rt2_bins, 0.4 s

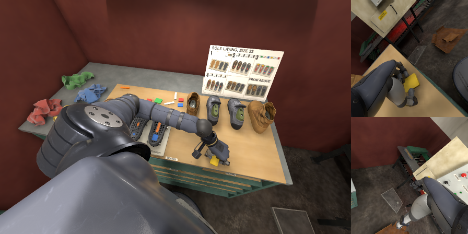R 422 -421 364, 0 0 -100, 91 -42 0, 96, tips 15 -12 123, 21 106 124, 4 106 125, -13 107 122, -28 104 102. L 385 61 10, 0 0 -100, -28 96 0, 20, tips 17 -21 107, 17 -69 108, 6 -43 74, -10 -40 66, -21 -39 59. Base. Head 45 53. Camera 102 52 642, 42 42 -80, 70 -71 0

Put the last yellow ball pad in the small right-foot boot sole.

0 128 128 128 128 128 128 0 128 128 128 128 128 128 128 128 128 128 128 128 128 128 128 128 128 128 128 128 128 242 128 126 127 128 130 127 128 128 126 128 128 126 129 128 126 128 128 128 128 128
